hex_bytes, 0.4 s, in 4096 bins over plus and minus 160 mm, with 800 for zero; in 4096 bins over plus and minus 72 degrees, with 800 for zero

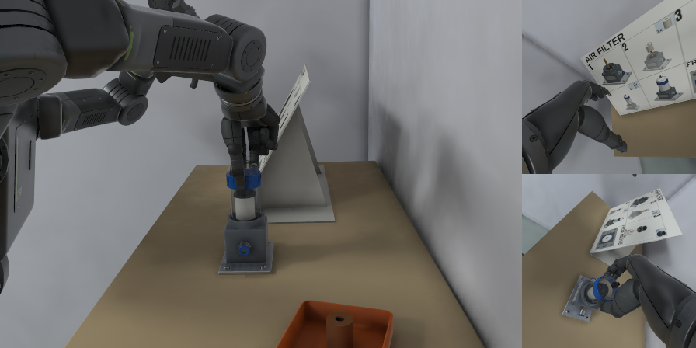R -37 216 803, 0 100 0, 18 0 98, 45, tips 13 17 124, 24 77 125, 6 77 125, -10 43 56, -22 42 51. L -106 118 1294, 0 100 0, -97 0 -23, 96, tips 15 12 123, 21 -106 124, 4 -106 125, -13 -107 122, -28 -104 102. Base. Camera 357, -1 26 97, 100 4 0

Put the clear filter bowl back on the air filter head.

7F48068017FB8087F379F7F578380C80885880C7FE85980E800800800800800800800800800800800800000800800800800800800800800800800800800800800800800800800
